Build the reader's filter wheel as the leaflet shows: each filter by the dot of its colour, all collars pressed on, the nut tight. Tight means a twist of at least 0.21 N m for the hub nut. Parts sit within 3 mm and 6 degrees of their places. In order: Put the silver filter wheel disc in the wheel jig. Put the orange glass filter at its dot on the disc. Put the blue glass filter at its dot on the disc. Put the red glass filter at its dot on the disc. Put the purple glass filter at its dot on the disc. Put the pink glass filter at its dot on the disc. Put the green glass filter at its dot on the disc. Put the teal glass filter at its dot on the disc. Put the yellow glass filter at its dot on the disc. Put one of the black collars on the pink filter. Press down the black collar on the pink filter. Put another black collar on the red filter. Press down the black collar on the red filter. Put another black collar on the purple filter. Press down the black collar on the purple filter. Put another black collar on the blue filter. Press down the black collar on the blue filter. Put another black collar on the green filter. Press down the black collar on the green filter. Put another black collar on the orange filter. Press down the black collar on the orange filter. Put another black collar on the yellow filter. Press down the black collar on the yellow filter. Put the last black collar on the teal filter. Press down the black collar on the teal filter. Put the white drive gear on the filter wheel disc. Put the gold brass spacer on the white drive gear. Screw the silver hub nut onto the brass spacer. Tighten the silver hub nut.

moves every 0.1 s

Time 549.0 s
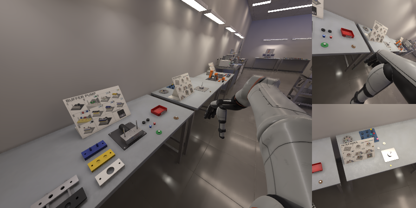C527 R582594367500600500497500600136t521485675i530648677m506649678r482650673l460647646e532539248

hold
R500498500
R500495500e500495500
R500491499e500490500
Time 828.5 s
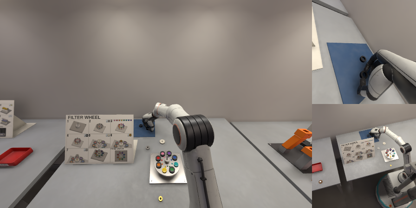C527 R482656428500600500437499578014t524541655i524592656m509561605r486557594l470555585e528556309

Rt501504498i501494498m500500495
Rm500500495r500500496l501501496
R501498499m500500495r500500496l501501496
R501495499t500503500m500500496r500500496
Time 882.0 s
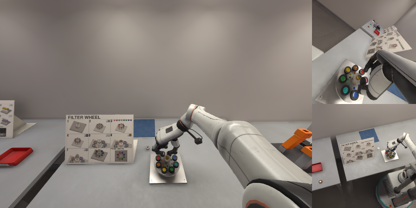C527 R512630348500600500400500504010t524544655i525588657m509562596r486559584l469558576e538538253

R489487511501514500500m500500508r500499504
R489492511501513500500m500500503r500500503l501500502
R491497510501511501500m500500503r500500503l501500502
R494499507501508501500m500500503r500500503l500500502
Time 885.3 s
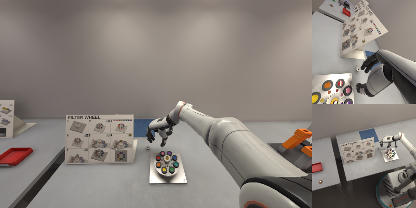C527 R501629369500600499417501555050t522530677i533602678m509600678r486557594l470555584e539538255

R495511512501508500500t500508500i500495500m500495500
R495511511501508500500t500503500i500496500
R493513510501508500500t500499500i500499500m500499500
R492513508502508500500t500504499i500496499m500498499r500500499l500500499
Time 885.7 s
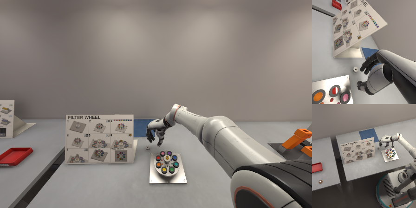C527 R498635374500600499424501565038t522536677i533596678m508595678r486557594l470555584e538538259

R491513507502508500500t500502500i500499500m501500500r500500501l500500501
R490513505501507501500t500503500i500499500m500498500r499500500l500501500
R488513504501507501500t500506499i500497500m500497500r500501497l501501498
R486511503501508500500t499500500i500501500m500500501r499500500l501500500
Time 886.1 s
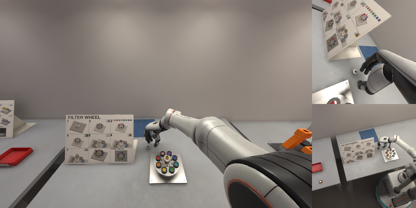C527 R493641377500600499433500574032t522540676i534593678m509593678r486557593l470556584e538538262

R485509500501507500500i500501500m500501500r500500501
R484508498501507500500
R486506498501505500500t500498500
R490504498501503500500
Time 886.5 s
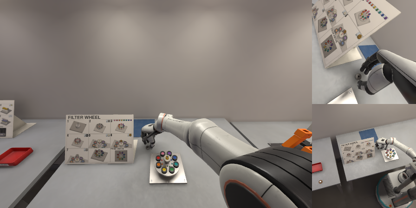C527 R486645377500600500440500580034t521539677i534594678m509594678r486557594l470555585e537538263

R495502498501502500500
R498500498
hold
hold
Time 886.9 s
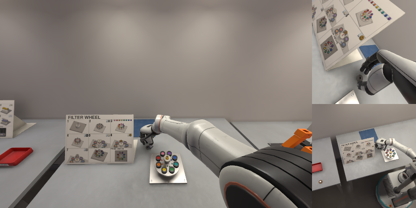C527 R484646376500600500442500581035t521538676i534594678m509594678r486557594l470555585e537538262

hold
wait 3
R502502499
R503505499
R502507499
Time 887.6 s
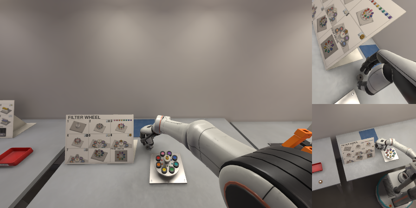C527 R485647376500600500442500581035t521538676i534594678m509594678r486557594l470555585e537538263

R501508499
R500508499
R501506499
R501503499
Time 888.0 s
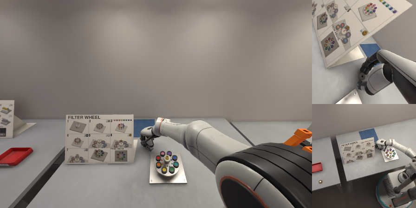C527 R485650376500600500442500581035t521538676i534594678m509594678r486557594l470555585e537538264

hold
R500500500
Rt500502500i500498500m500498500
Rt500505500i500495500m500496500
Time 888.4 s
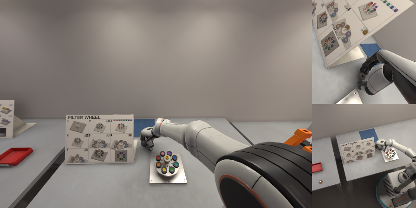C527 R485651376500600500442500581034t521538676i534594678m509594678r486557594l470555585e536538265

Rm500496500
Rt500504500i500495500m500496500
Rt500503500i500495500m500496500
Rt500503500i500495500m500496500
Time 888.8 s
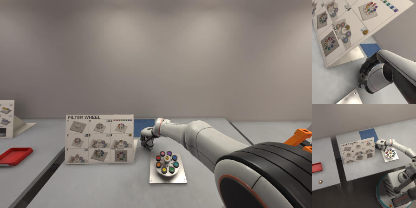C527 R485651376500600500442500581024t521543676i534588678m509589678r486557594l470555585e536538265

Rt500499500i500500499m500495500
Rt500504499i500498499m500499499r500500499
R501500499t501511497i499495498m500497498r500500496l500501497
Rt502518495i499492498m500495497l501500496
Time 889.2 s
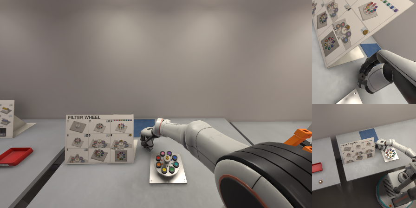C527 R485651376500600500442500581022t521544676i534587678m509587678r486557593l470556584e536538265

Rt501513497i499494499m500495498r500500496l501501496
R501497500r500500496l501501496
R501495500i499493498r500500496
R501493499r500501496l500501497
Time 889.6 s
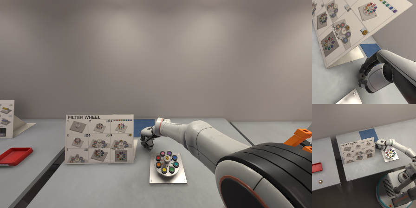C527 R485650376500600500442500581021t521545676i534587678m509587677r486557587l470557579e537538264

R501491499t502513497m500494498r500501496l500501497
R500490500t502513496r500501496l500501497
R500491500t502514496r500501496l500501497
Ri498493498r500501497l500501497
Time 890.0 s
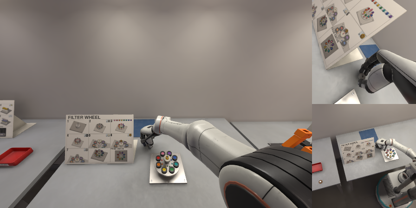C527 R485647376500600501442500581021t521545676i534586678m509587678r486558583l469558575e537538262

R501497500r500501497
Rt502514496m499493497r499502498l500501498
Rt502515496i499492497
Rr499502499
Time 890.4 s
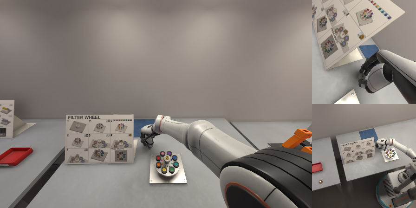C527 R485646376500600500442500581020t521545676i534586678m509587677r486560580l469560572e537538262

R502498498500498500500i499491497
R504497497500496500500t502516495m500493497
R507495497499492500500
R510493496499488500500t503517495
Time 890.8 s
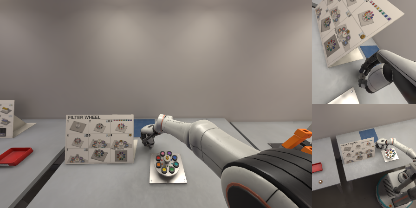C527 R487645375501600500436500577020t521545676i534586678m509587677r485561579l469560572e537538262

R513490495500485501500
R514489494500484501500
R514487494500483500500
R514487494499483500500
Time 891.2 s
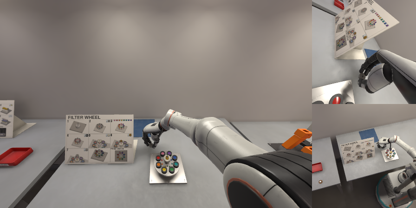C527 R492640373500600501419499559020t522545676i534586678m509587677r485561579l469560572e538538262

R514487493499483500500
R514488494499483500500
R515488493498482500500
R515487494498482500500
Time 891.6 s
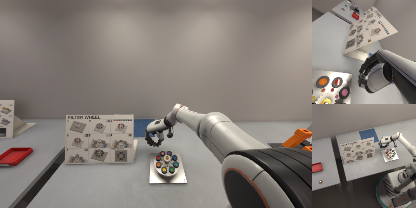C527 R498635370500600501407499536020t522545676i534586678m509587677r485561579l469560572e538538264

R515487494499482500500
R514488494498483500500
R514488494498483499500
R514487493498482499500
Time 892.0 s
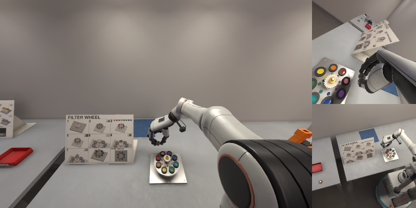C527 R504629368499600502400499510020t522545676i534586678m509587677r485561579l469560572e539539269

R514488493498483499500
R515487494498483500500
R515488494498483500500
R514489494499483499500
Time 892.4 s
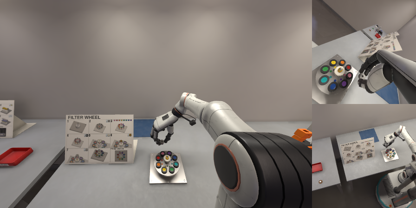C527 R510624365499600501401499484020t522545676i534586678m509587677r485561579l469560572e539540274

R512491494499484499500
R511493495498486499500
R508495496498490499500
R505497497498494499500
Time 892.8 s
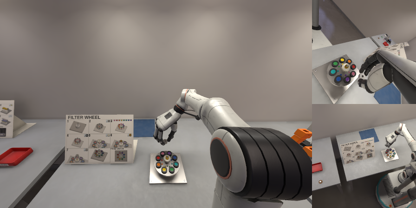C527 R514621363499600501407499463020t522545676i534586678m509587677r485561579l469560572e540540277

R503498498
hold
hold
hold
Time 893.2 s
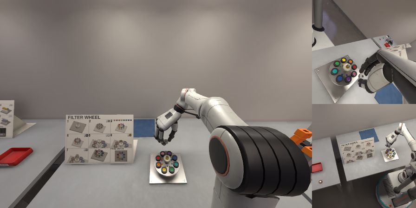C527 R515621363499600500408499461020t522545676i534586678m509587677r485561579l469560572e540541278

B496500500
B483500500
B468500500
B459500500
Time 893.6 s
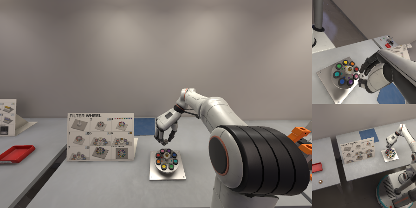C528 R515621362500600499408499462020t522545676i534586678m509587677r485561579l469560572e540541278

Rt502516495i498490497 B461500500
B473500500
B489500500
hold
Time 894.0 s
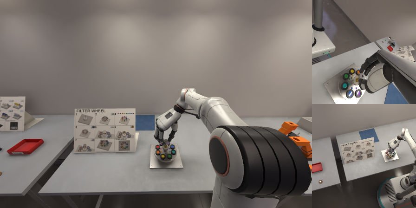C527 R515620363500600500408500462020t522545676i534586678m509587677r485561579l469560572e540541279

hold
hold
hold
R501503500
